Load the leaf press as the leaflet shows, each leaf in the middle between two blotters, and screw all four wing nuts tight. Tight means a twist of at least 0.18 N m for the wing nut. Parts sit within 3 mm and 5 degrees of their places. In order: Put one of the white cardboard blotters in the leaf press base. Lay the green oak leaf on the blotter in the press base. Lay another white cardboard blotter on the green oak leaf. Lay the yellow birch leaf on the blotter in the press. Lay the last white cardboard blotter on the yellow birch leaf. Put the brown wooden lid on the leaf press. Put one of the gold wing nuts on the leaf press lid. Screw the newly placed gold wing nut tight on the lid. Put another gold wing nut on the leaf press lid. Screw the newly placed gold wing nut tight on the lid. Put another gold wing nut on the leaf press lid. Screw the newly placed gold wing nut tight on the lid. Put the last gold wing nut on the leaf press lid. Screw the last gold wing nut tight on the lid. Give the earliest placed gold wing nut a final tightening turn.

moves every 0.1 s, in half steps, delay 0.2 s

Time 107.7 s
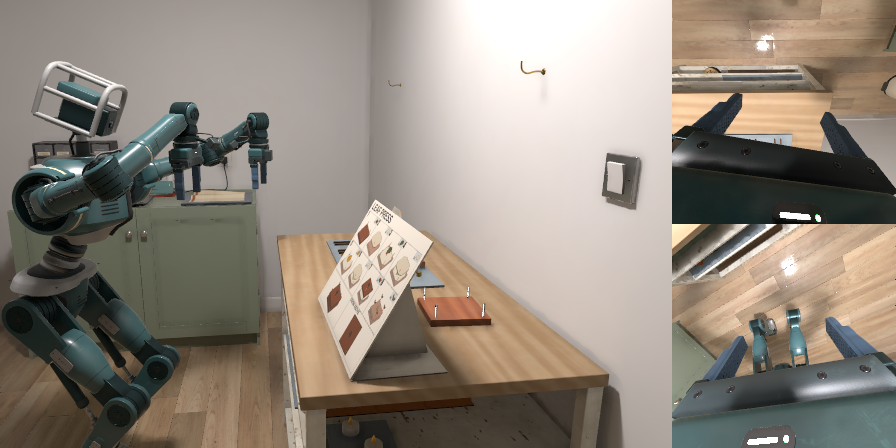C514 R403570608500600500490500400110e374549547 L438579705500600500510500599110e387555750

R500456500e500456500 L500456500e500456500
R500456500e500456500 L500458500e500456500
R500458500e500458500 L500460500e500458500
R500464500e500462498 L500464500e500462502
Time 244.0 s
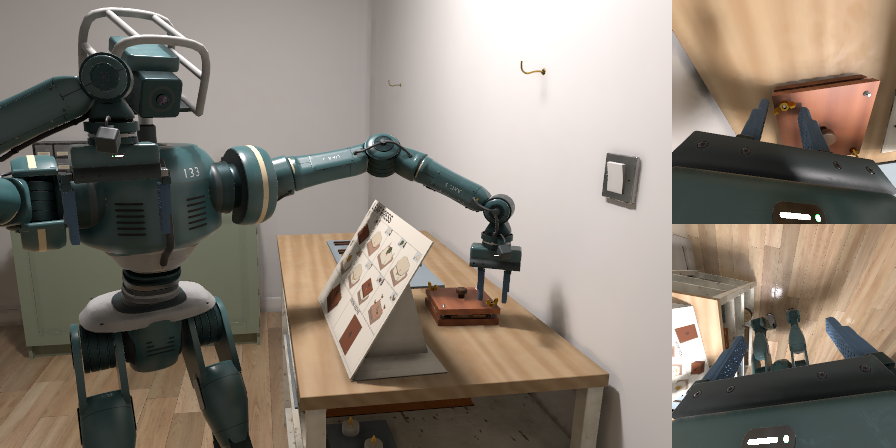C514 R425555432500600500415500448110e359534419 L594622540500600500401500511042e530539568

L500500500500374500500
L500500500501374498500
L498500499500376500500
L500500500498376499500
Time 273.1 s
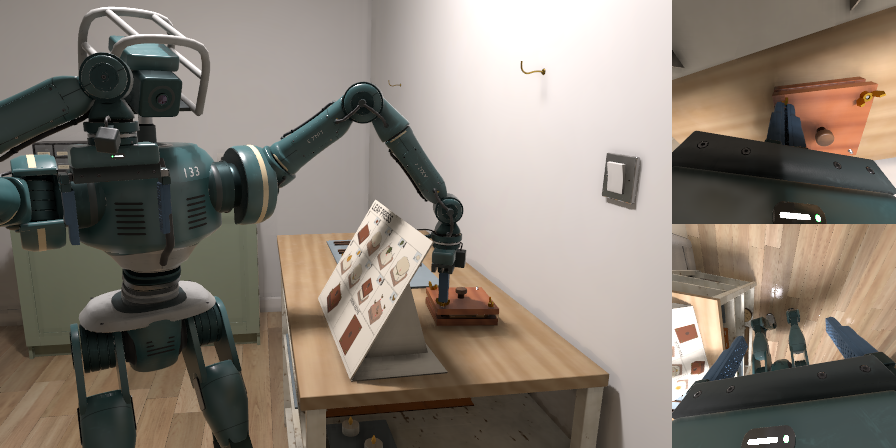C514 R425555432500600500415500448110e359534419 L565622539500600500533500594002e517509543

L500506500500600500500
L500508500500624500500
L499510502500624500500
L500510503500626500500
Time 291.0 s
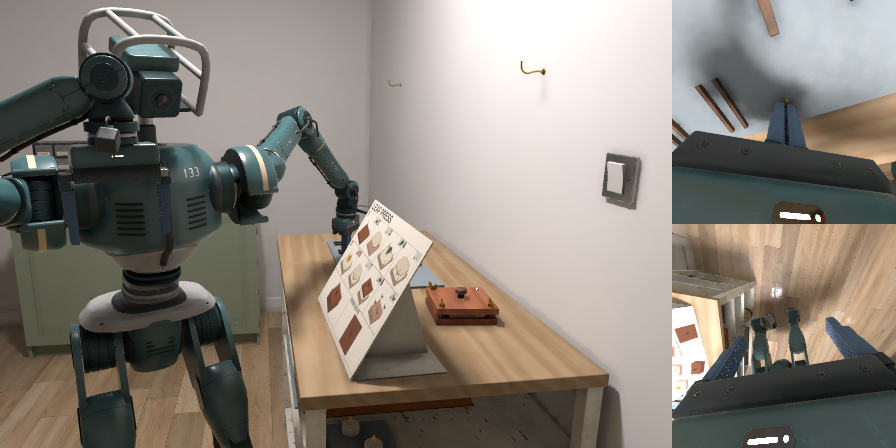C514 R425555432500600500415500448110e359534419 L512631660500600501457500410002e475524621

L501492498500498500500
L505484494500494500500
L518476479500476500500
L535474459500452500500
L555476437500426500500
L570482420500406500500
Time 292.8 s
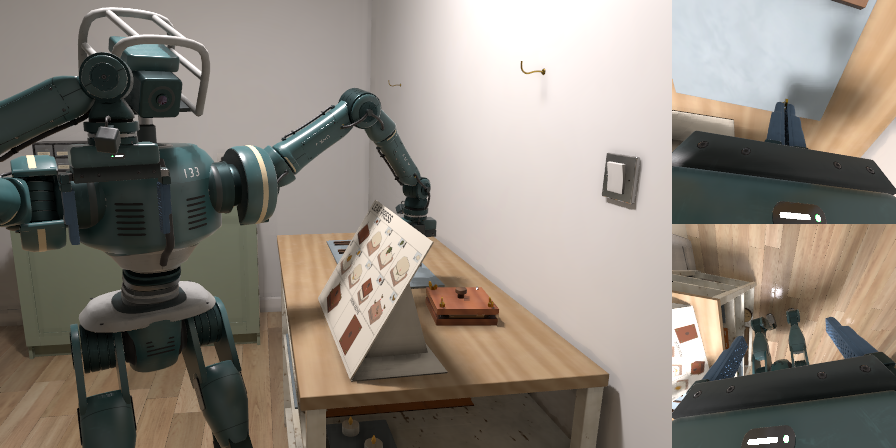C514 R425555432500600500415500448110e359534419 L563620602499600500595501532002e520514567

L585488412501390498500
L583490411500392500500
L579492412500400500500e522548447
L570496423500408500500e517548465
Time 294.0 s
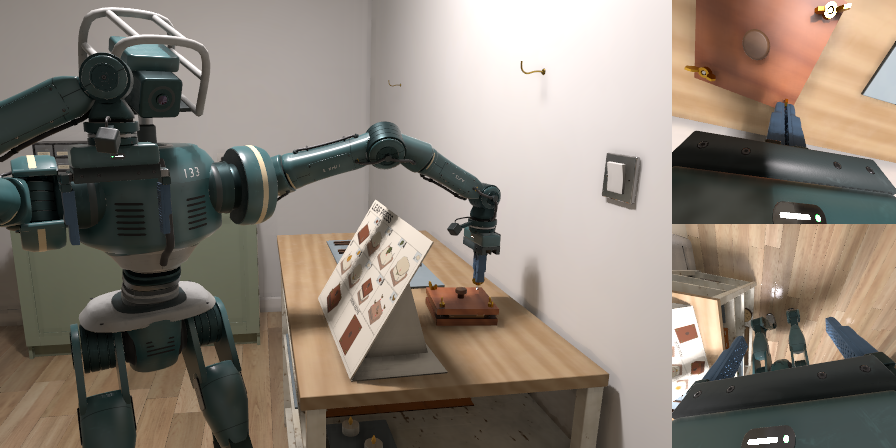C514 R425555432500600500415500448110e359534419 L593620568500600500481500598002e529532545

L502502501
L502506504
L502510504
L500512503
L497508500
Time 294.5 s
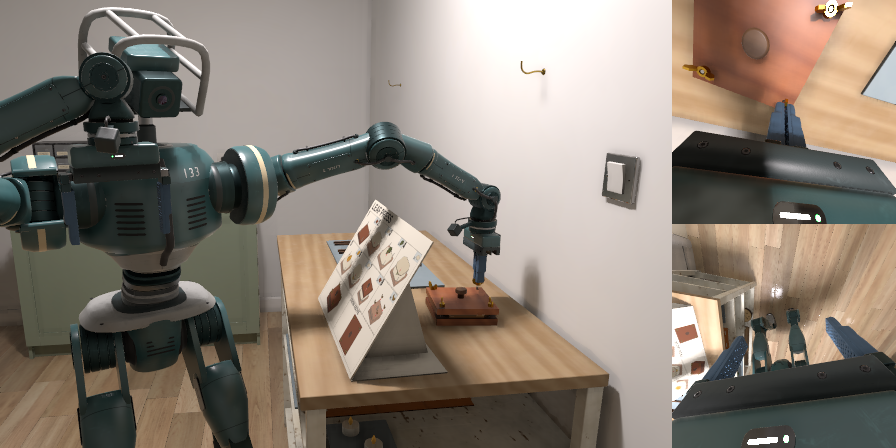C514 R425555432500600500415500448110e359534419 L593620568500600500481500598002e530533546

L496504499
L493504499499500502500
L493506499
L497504500
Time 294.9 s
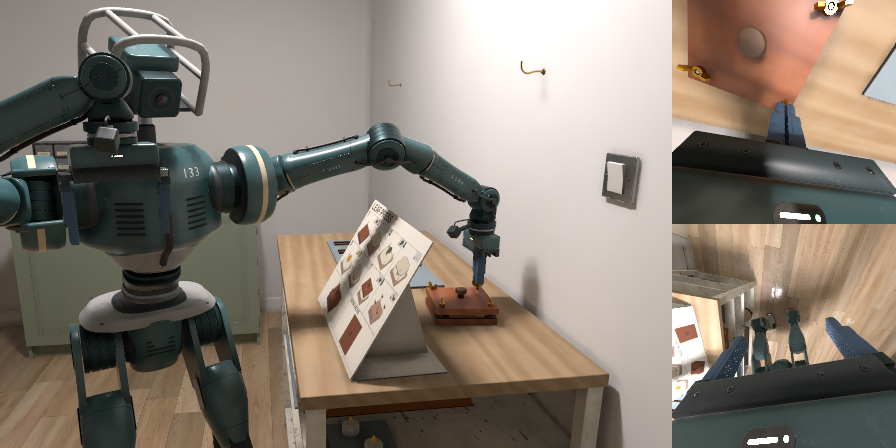C514 R425555432500600500415500448110e359534419 L593621568501600500481500598002e530533546

L500504500
hold
hold
hold
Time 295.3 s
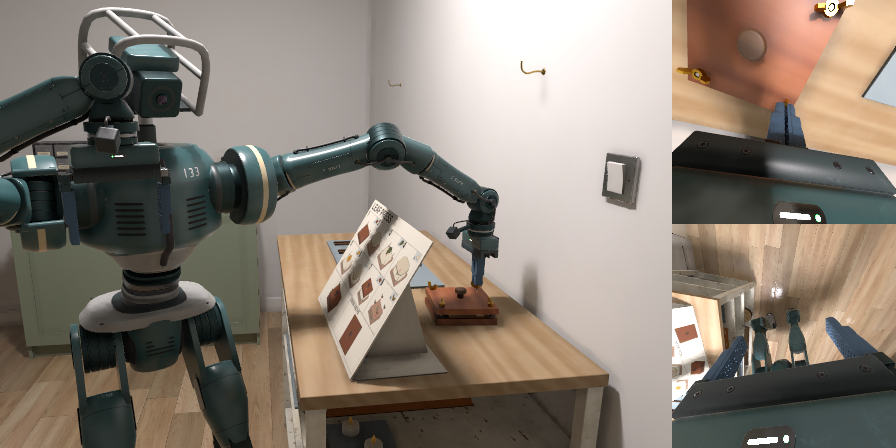C514 R425555432500600500415500448110e359534419 L593622568501600500481501598002e530533546

L500504500500550500500
L500506500500600500500e501490535
L500508500500624500500
L501508498500626500500
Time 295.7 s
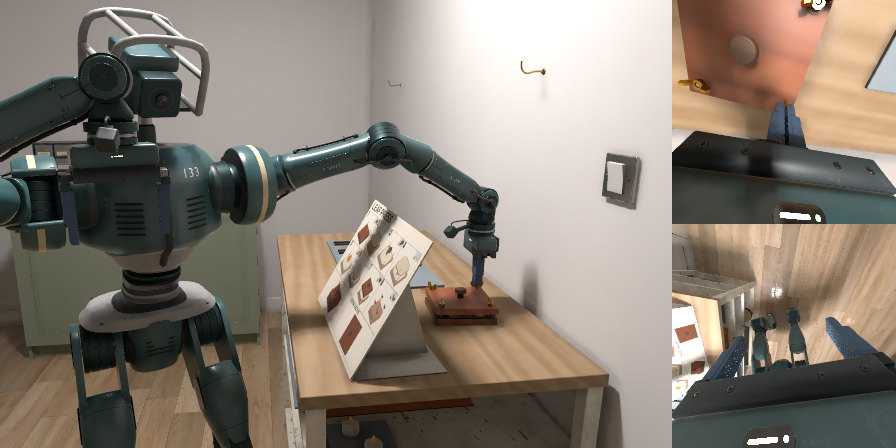C514 R425555432500600500415500448110e359534419 L593622568500600500515500599002e529531549

L501508498499626502500
L501508498499626502500
L500508500500626500500
L500508500500626500500
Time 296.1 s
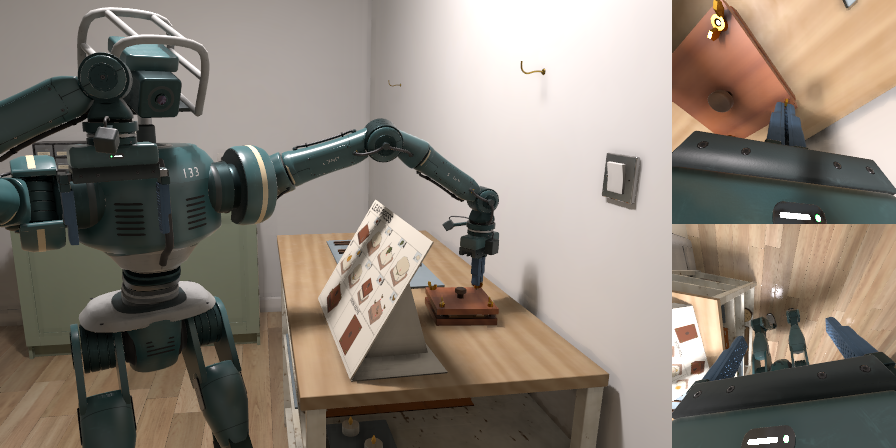C514 R425555432500600500415500448110e359534419 L593622568500600499586501551002e529530556

L500508500500626500500
L500506500500626500500
L500506500500626500500
L500506500500626500500
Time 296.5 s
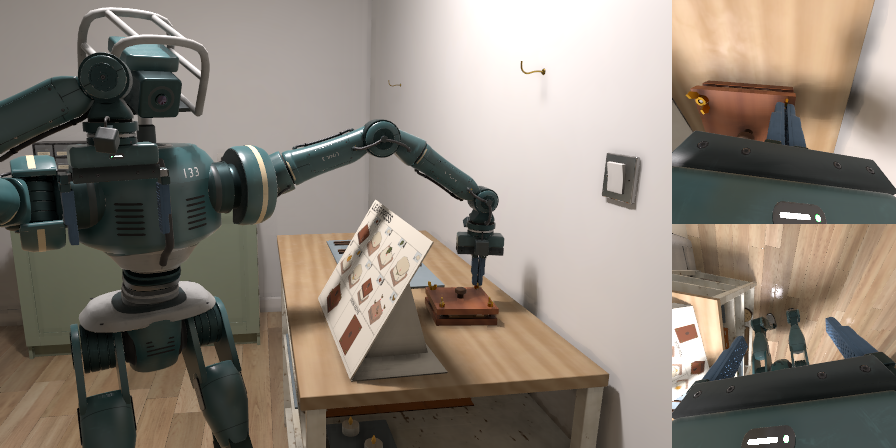C514 R425555432500600500415500448110e359534419 L593622568500600500594500465002e528529563

L500508500500626500500
L500508500499626502500
L500508500499626502500e496512526
L500508500499626502500
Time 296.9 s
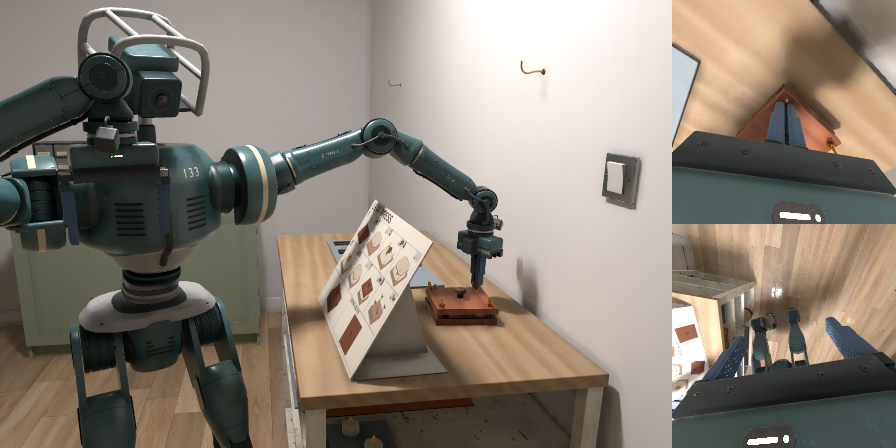C514 R425555432500600500415500448110e359534419 L593622568499600501532501405002e527531571

L500508500499628502500
L501508498499626502500
L501508498499626502500
L501508498499626502500
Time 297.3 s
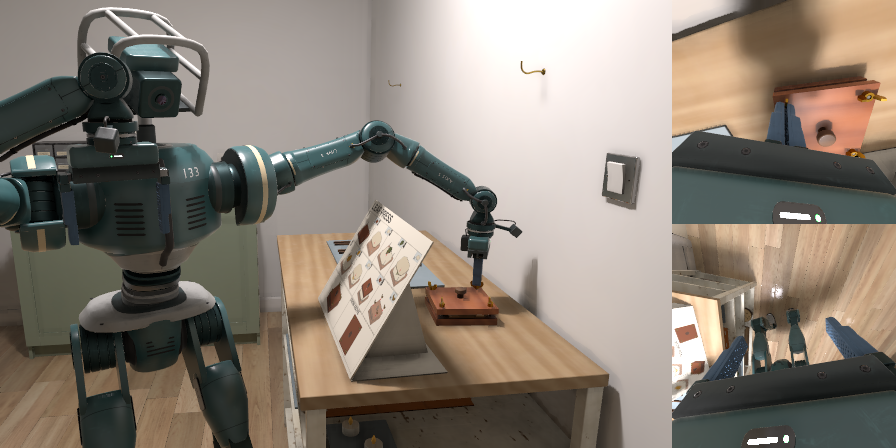C514 R425555432500600500415500448110e359534419 L593622568500600501446501416002e526533576

L501508498499626502500
L501508498498626499500
L501508498498626499500
L501508498499626502500e497516513
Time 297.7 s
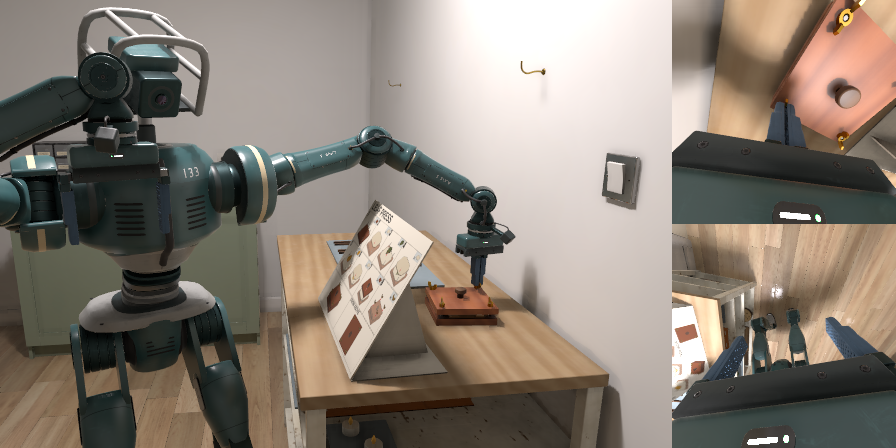C514 R425555432500600500415500448110e359534419 L592622568500600501401500489002e526537581

L500508500499628502500
L500508500499612502540
L498504499500528500500
L499500502500436500500
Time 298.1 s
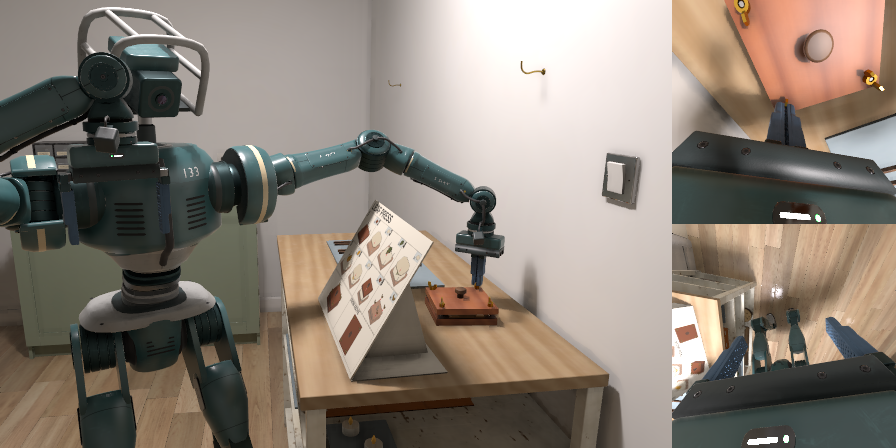C514 R425555432500600500415500448110e359534419 L592622568500600500427500568006e525540584

L500498500498386499500
L502494501498376499500
L500494500500374500500
L499498502500374500500e505478476
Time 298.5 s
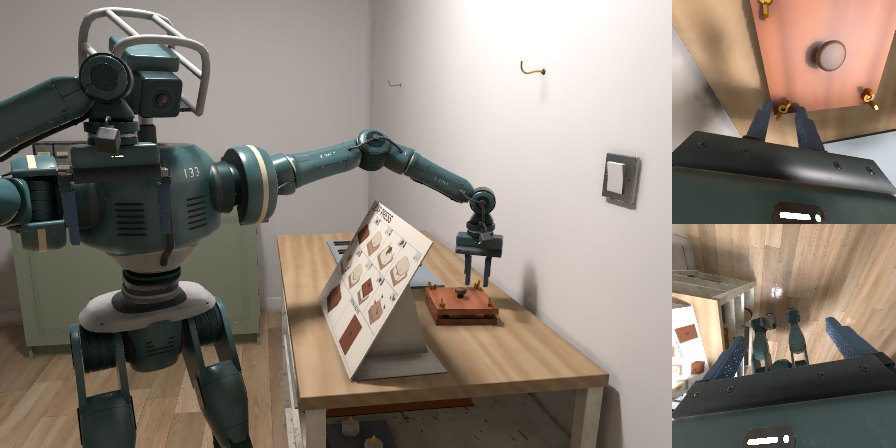C514 R425555432500600500415500448110e359534419 L592622568500600500401500513042e525537582

L500500500500376500500
L500500500500376500500
L500500500500376500500
L500500500500376500500
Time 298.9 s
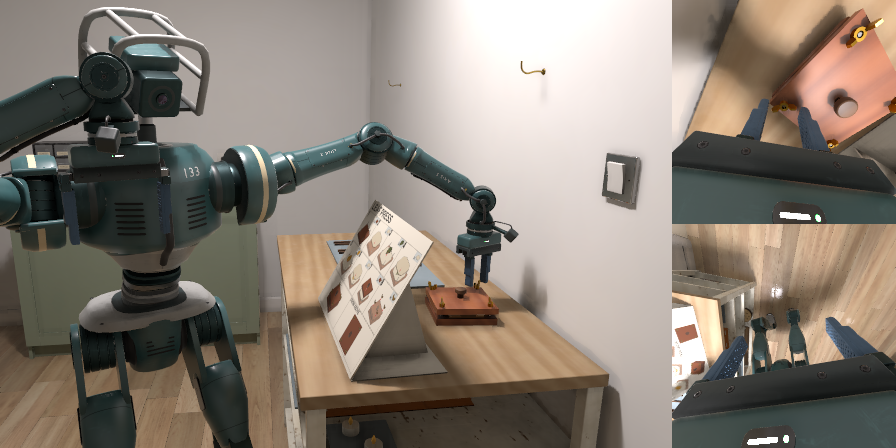C514 R425555432500600500415500448110e359534419 L592622568500600500428500430042e526533578

L500500500500376500500
L500500500500376500500
L500500500502376501500
L498500499502374501500e504490461
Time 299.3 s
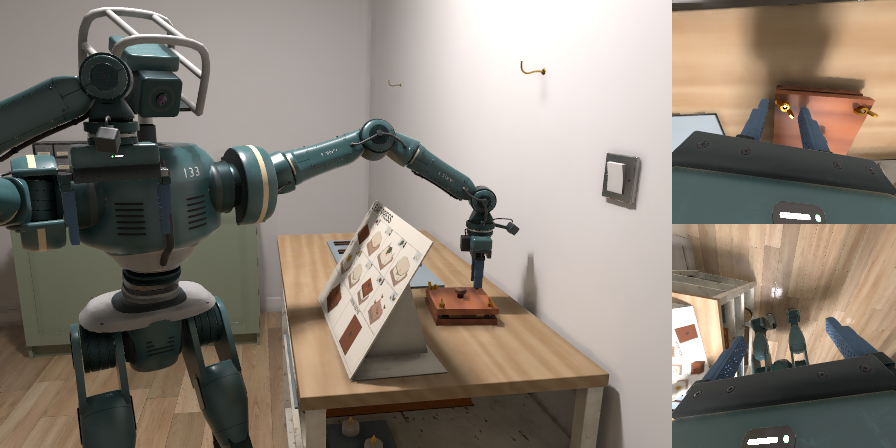C514 R425555432500600500415500448110e359534419 L593622568500600500509500400042e527531573

L500500500500374500500
L500500500500376500500
L502500501500376500500
L502498501500376500500
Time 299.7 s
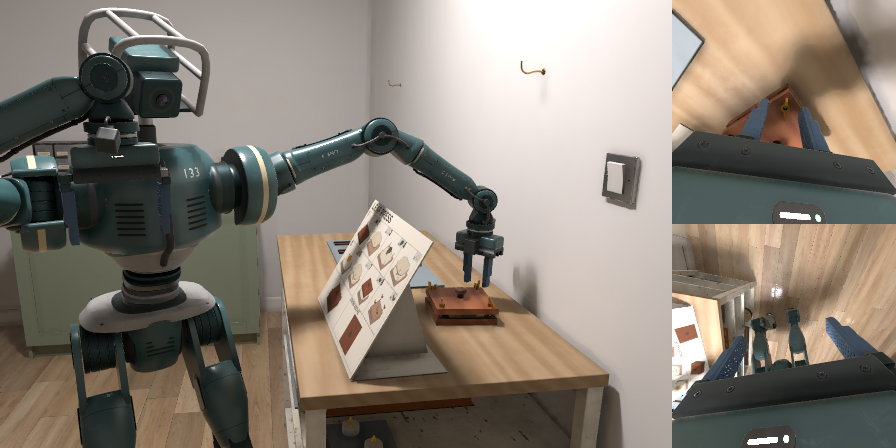C514 R425555432500600500415500448110e359534419 L593622568499600500583500445042e528529566

L500498500500376500500
L498500499500376500500e506500460
L500502500502376501500
L500500500502376501500
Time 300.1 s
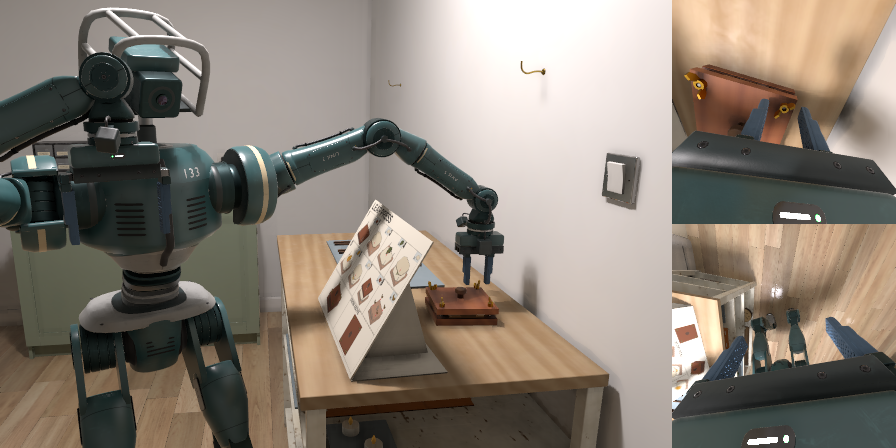C514 R425555432500600500415500448110e359534419 L593622569500600499595500530042e528529558

L500500500500376500500
L500500500500376500500
L500502500500376500500
L500500500500384500460
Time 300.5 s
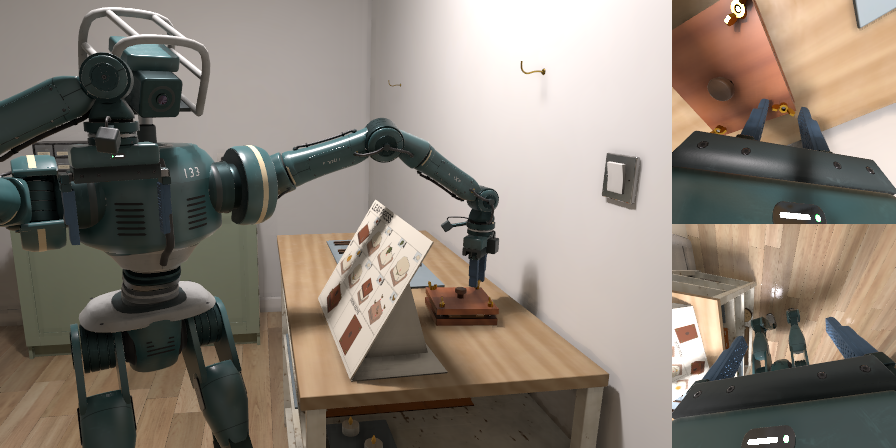C514 R425555432500600500415500448110e359534419 L592622569500600500537500593042e529530552

L500500500500426500460
L500500500500470500461
hold
hold
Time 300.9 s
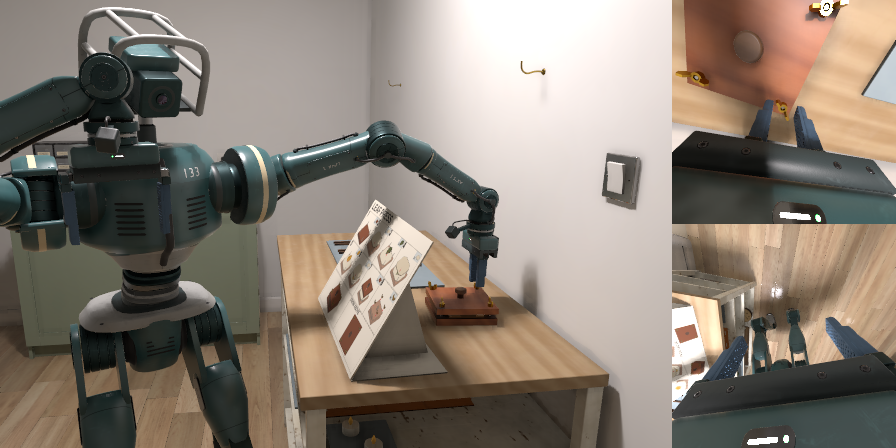C514 R425555432500600500415500448110e359534419 L592622568500600500482500598022e529532548

hold
hold
hold
hold
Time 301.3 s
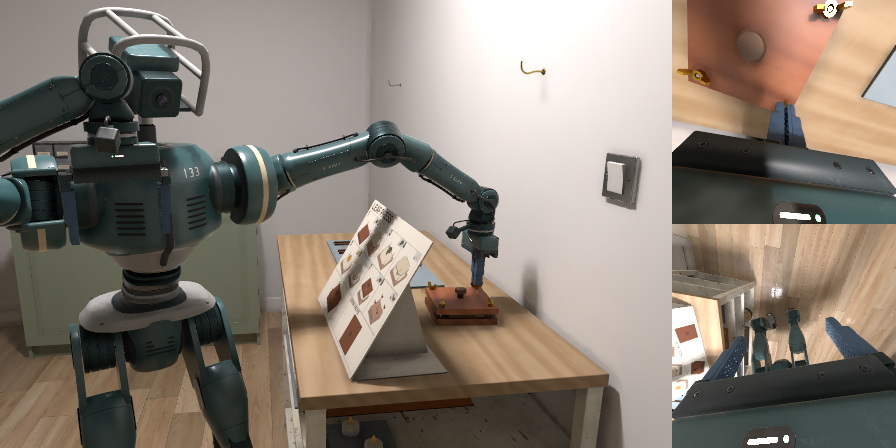C514 R425555432500600500415500448110e359534419 L592622568500600500482500598002e529531548

hold
L499502502500550500500
L500504503500600500500e500496518
L499506502500622500500
L499508502500624500500
L499508502500624500500
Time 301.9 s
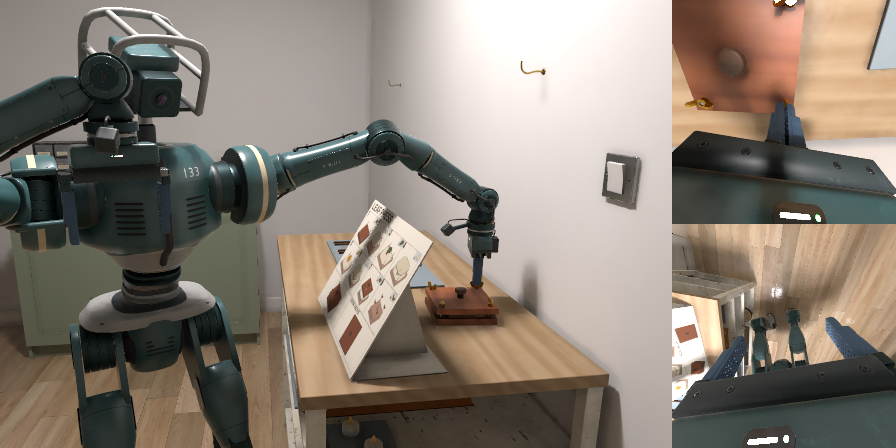C514 R425555432500600500415500448110e359534419 L593622569500600500537500593002e529530551

L499508502499626502500
L497508500499626502500
L497508500499624502500
L497508500500624500500
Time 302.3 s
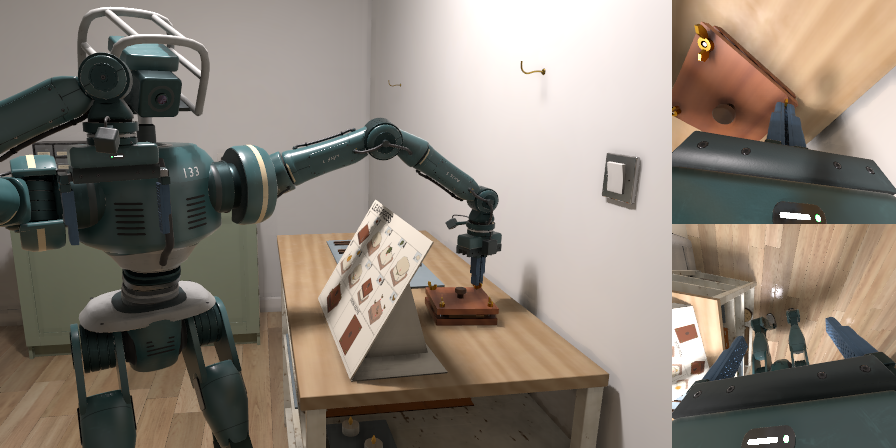C514 R425555432500600500415500448110e359534419 L593622569500600500595500530002e529529558

L496508502500626500500
L496508502499626502500
L496508502500624503500e496508529
L494508500500624503500e498510527
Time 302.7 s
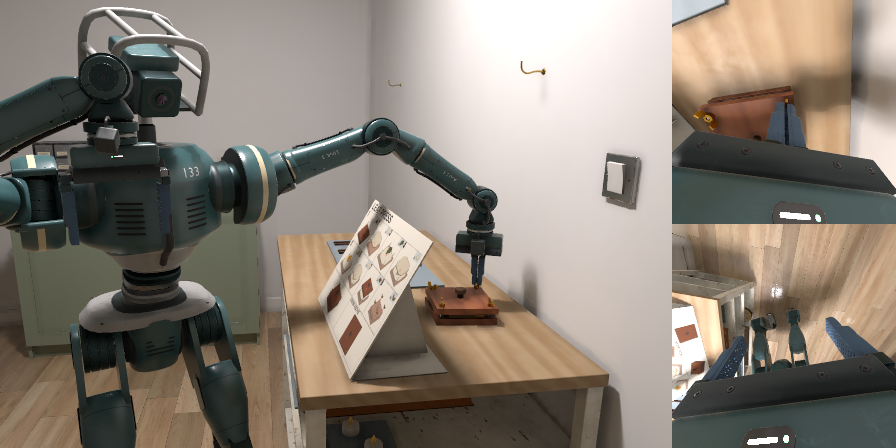C514 R425555432500600500415500448110e359534419 L593622568500600500583500444002e528529566

L494508500500626503500e495510530
L496508502499626502500e495512533
L496508502499624502500
L496508502499624502500
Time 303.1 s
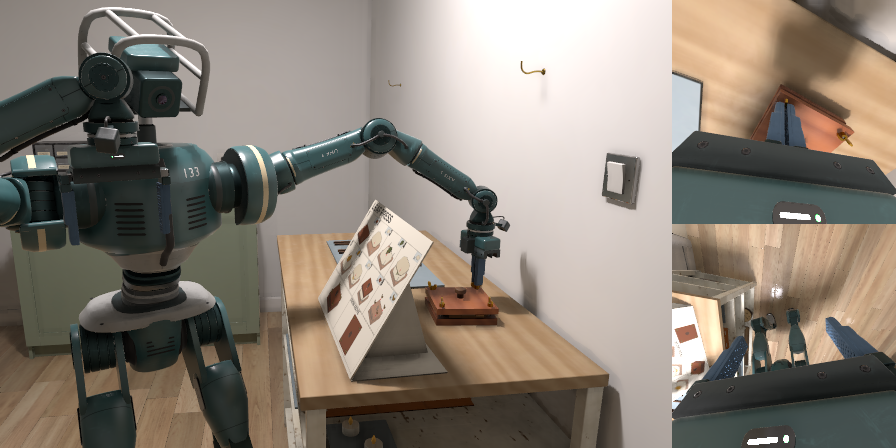C514 R425555432500600500415500448110e359534419 L593622568500600500509500400002e527531572

L496508502502626501500
L497508503502626501500
L497508503499624502500
L497508503500624503500
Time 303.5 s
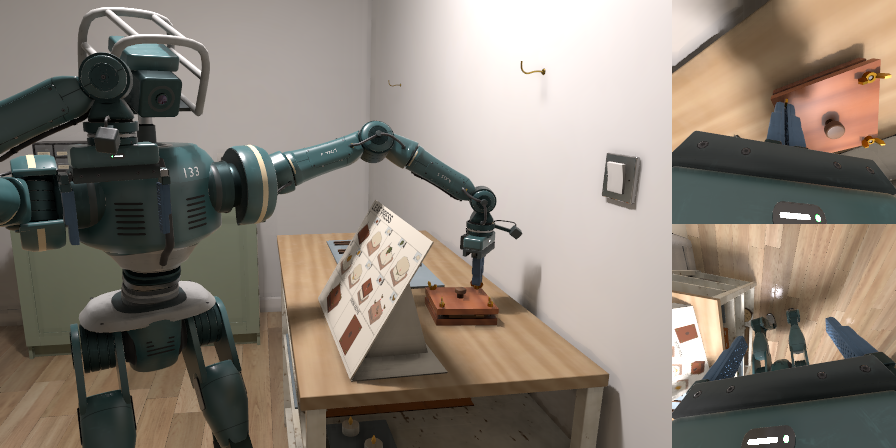C514 R425555432500600500415500448110e359534419 L593622568501600501428501431002e526533578

L497508503502626501500
L497508503500626500500
L499508502500624500500e498516514
L497506503502624501500e498514511
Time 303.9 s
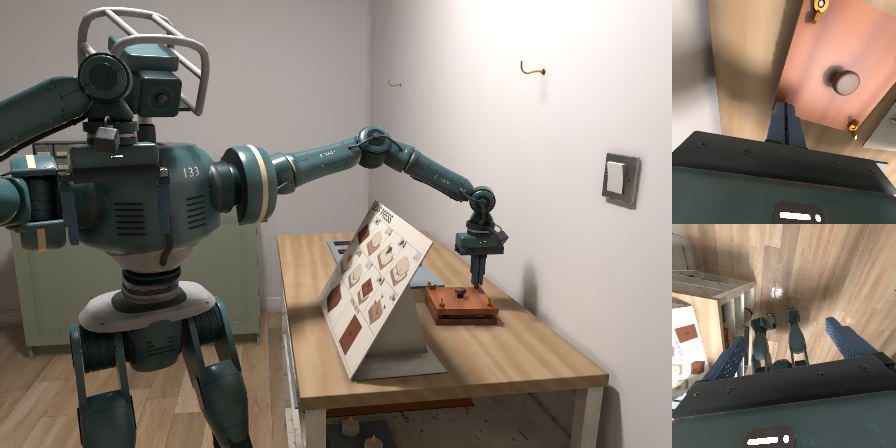C514 R425555432500600500415500448110e359534419 L592622568501600500401501512002e525537583

L497504503502610501540
L499502502502528501500
L499500502500436500500
L500494500500384500500
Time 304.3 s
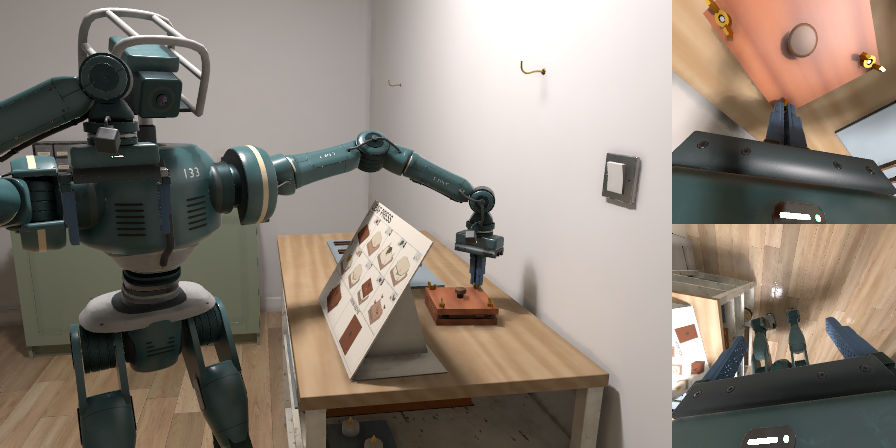C514 R425555432500600500415500448110e359534419 L592622569500600500427500569013e525539585

L500496500500374500500e504478480
L502498501500376500500
L502500501500376500500
L500500500500376500500
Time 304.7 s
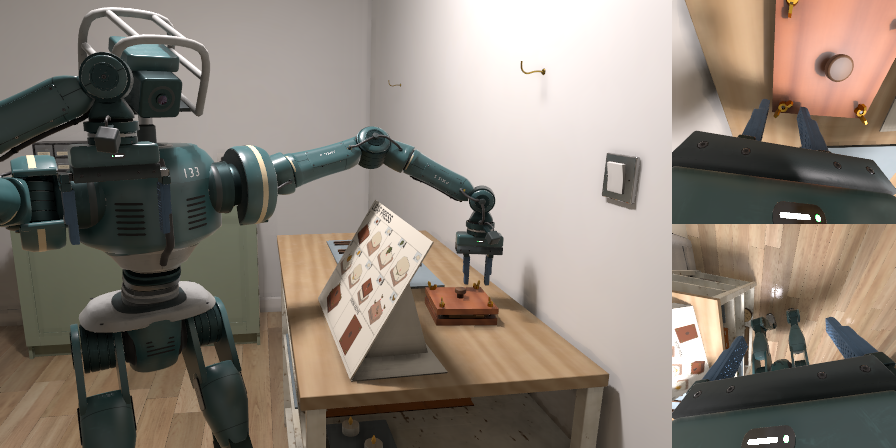C514 R425555432500600500415500448110e359534419 L592622568500600500400500491042e525535581

L500498500500374500500
L500500500500374500500
L500500500500376500500e506484468
L500500500500376500500
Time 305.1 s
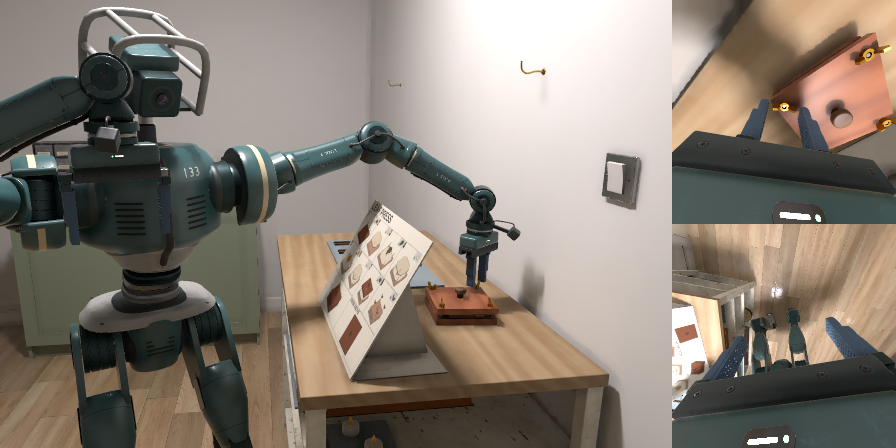C514 R425555432500600500415500448110e359534419 L592622568500600500445500416042e526533577

L500498500500376500500
L500500500500376500500
L500502500502376501500
L500500500502376501500
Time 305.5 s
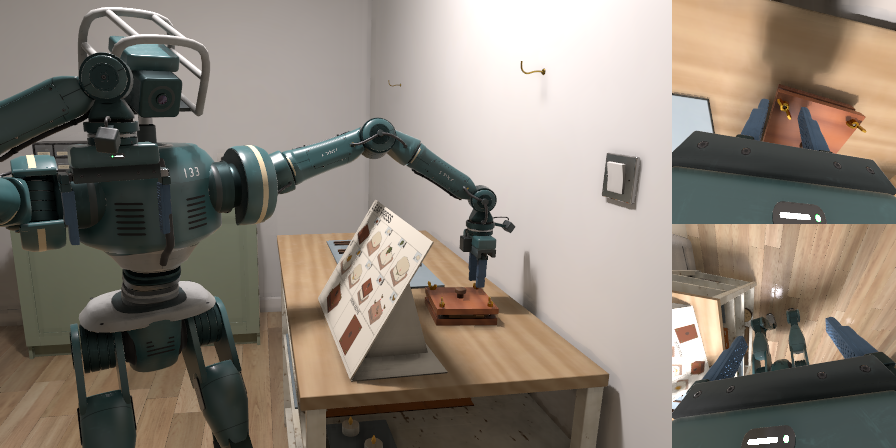C514 R425555432500600500415500448110e359534419 L593622568500600500530500405042e527530571

L500500500500376500500
L500500500500376500500
L500500500500376500500e504498461
L500500500500376500500
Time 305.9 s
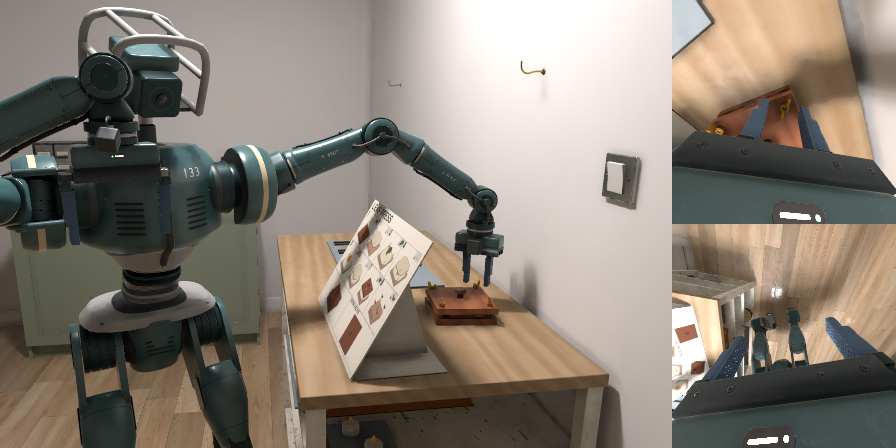C514 R425555432500600500415500448110e359534419 L593622569499600500593501464042e528529564

L500500500500376500500
L500500500500376500500
L500500500500376500500
L498500499500376500500
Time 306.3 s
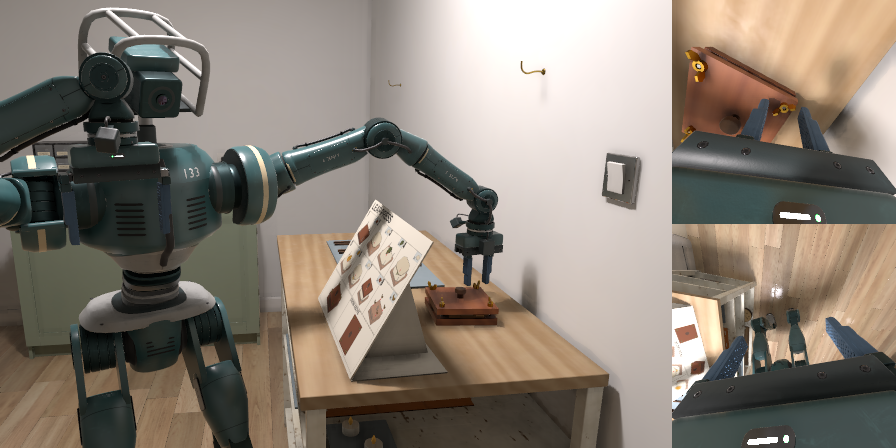C514 R425555432500600500415500448110e359534419 L593622569500600499587500550042e529529557

L500500500500376500500
L499500502502376501500
L500500500500384500460
L500502500500424500460
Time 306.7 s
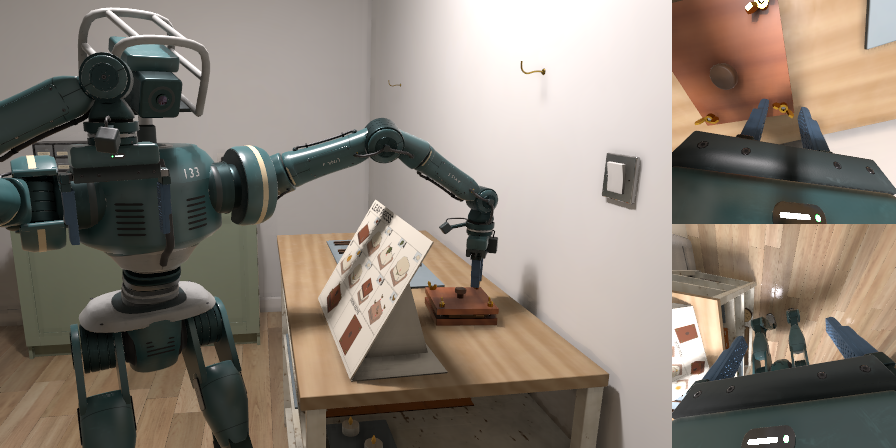C514 R425555432500600500415500448110e359534419 L592622569500600500516500599042e529530550

L500500500500470500460
L500500500
hold
hold
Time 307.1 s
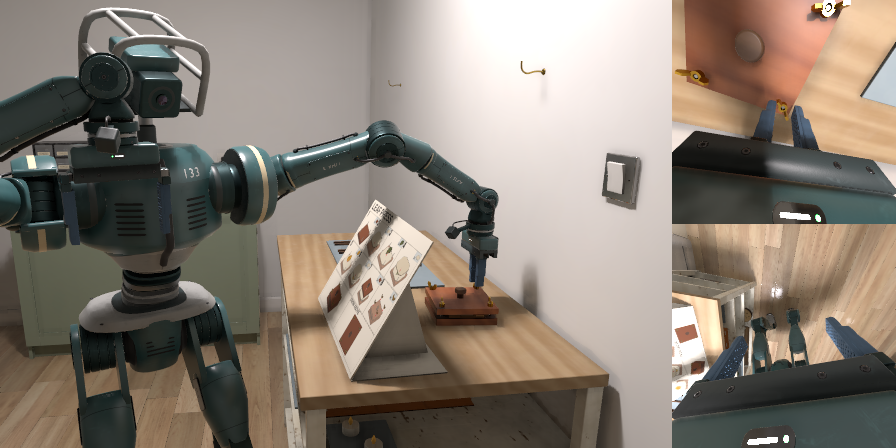C514 R425555432500600500415500448110e359534419 L592622569500600500482500598015e529531548

hold
hold
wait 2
L500502500500550500500e502500504
L500504500500598500500
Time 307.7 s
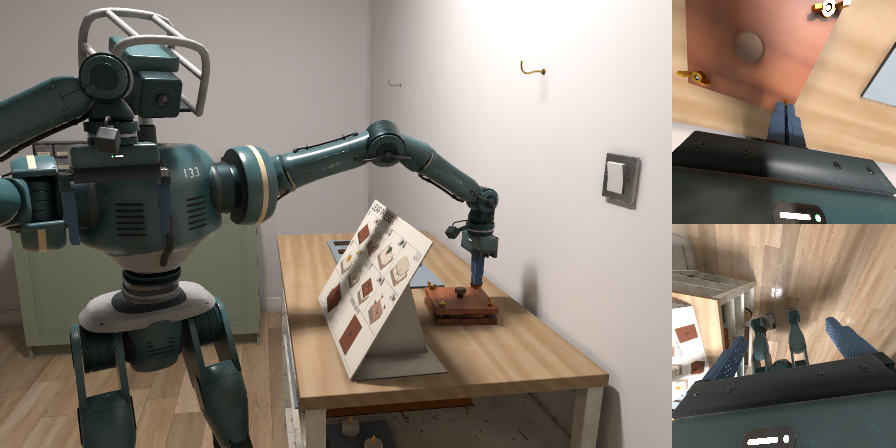C514 R425555432500600500415500448110e359534419 L592622569500600500483500598002e529531548

L500506500500622500500
L500508500499624502500
L500508500499626502500
L500508500499624502500
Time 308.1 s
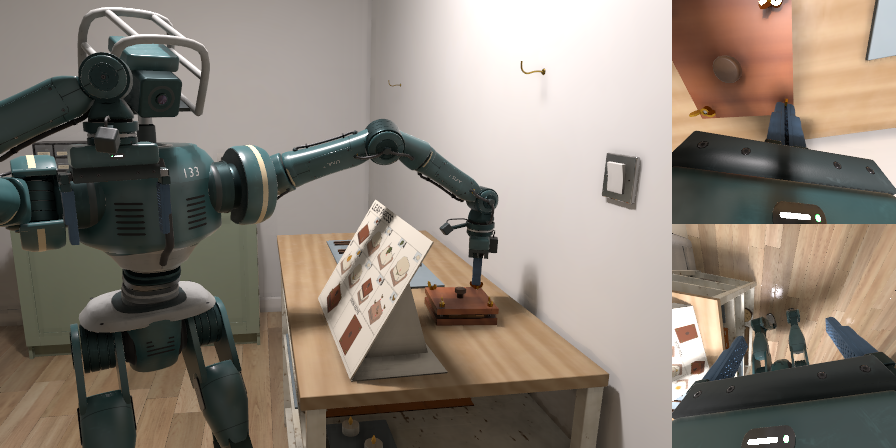C514 R425555432500600500415500448110e359534419 L592622569500600500547500588002e529530553

L500508500500624500500
L500508500500624500500
L498510499499626502500
L498510499499626502500e498506530
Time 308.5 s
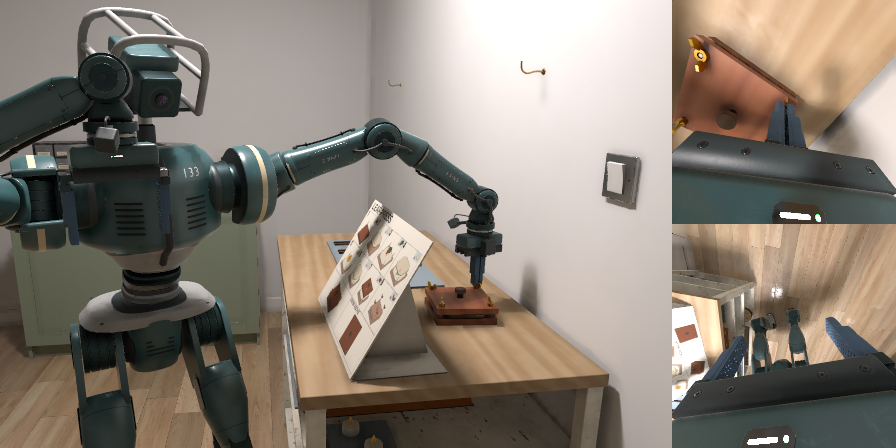C514 R425555432500600500415500448110e359534419 L593622569500600500598500519002e528529560

L498510499499626502500
L498510499499624502500
L498510499499624502500
L498510499499624502500
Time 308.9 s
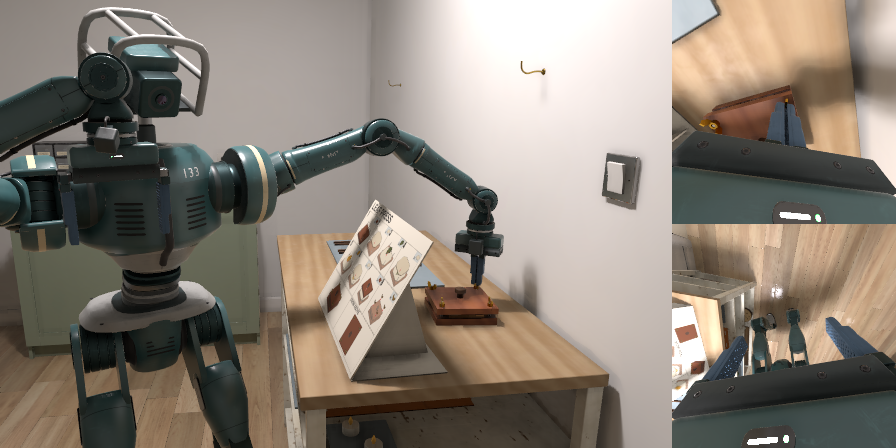C514 R425555432500600500415500448110e359534419 L593622569500600501576501435002e528530567

L498510499499626502500
L498510499499626502500
L497510500499624502500
L497510500499624502500
